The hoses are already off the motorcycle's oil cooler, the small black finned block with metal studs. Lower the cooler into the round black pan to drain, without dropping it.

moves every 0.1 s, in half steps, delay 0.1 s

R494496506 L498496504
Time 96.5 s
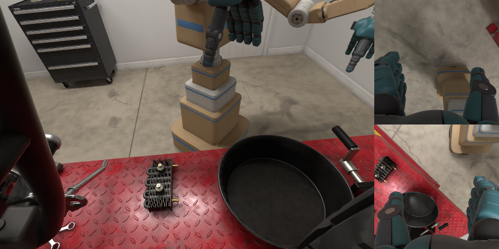C543 R525554391500600500566500575156t500404681i543593684m514593684r486593684l457593684e448479423 L690611468500600500434500425156t500597680i543407683m514407683r486407683l457407683e639573528

R494496506 E490493
L500498502 E466478
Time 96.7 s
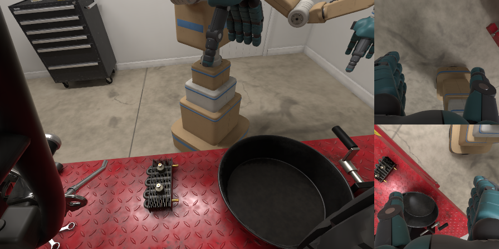C543 R525554391500600500566500575156t500404681i543593684m514593684r486593684l457593684e449479423 L689611468500600500434500425156t500597680i543407683m514407683r486407683l457407683e639573528

L500498502 E438460
E420448
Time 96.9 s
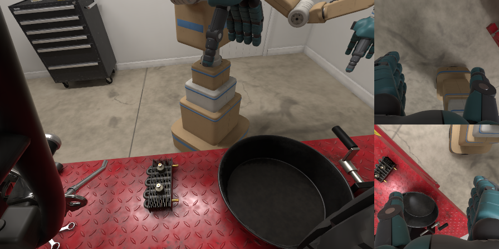C543 R525554391500600500566500575156t500404681i543593684m514593684r486593684l457593684e449479423 L690611468500600500434500425156t500597680i543407683m514407683r486407683l457407683e639573528

E423450
E446466
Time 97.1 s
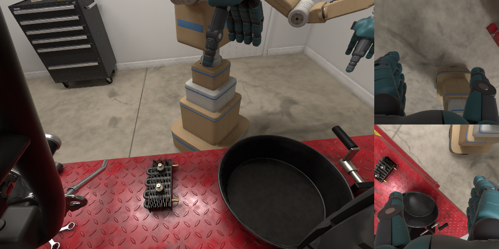C543 R525554391500600500566500575156t500404681i543593684m514593684r486593684l457593684e449479423 L690611468500600500434500425156t500597680i543407683m514407683r486407683l457407683e639573528

hold
hold
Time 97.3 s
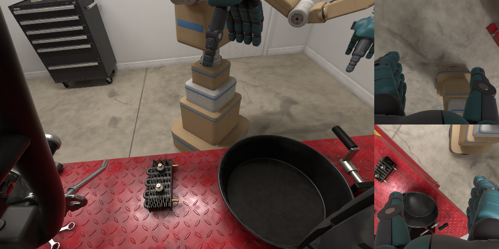C543 R525554391500600500566500575156t500404681i543593684m514593684r486593684l457593684e449479423 L689611468500600500434500425156t500597680i543407683m514407683r486407683l457407683e639573528

hold
hold
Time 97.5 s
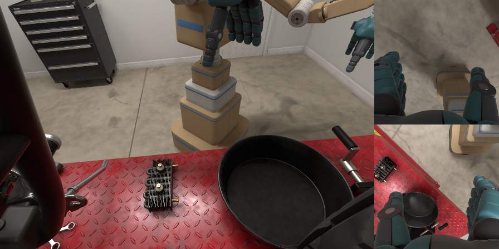C543 R526554391500600500566500575156t500404681i543593684m514593684r486593684l457593684e449479423 L690611468500600500434500425156t500597680i543407683m514407683r486407683l457407683e639573528

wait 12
R493498498499502498500
R492500480499506496500
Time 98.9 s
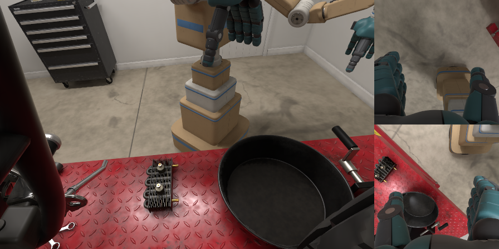C543 R526554391500600500566500575156t500404681i543593684m514593684r486593684l457593684e449479423 L690611468500600500434500425156t500597680i543407683m514407683r486407683l457407683e639573528

R488504453498510494500
R480512428497516493500
